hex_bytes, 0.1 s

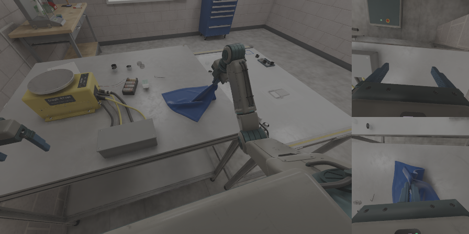R 215 452 633, -8 92 37, 43 37 -82, 4. L -473 400 197, 0 100 0, -96 0 -28, 110. Camera 1490, 0 76 65, 100 0 0

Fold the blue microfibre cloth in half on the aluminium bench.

7E88A67DB8087AB8B7FFF7FF7FF800800800800000
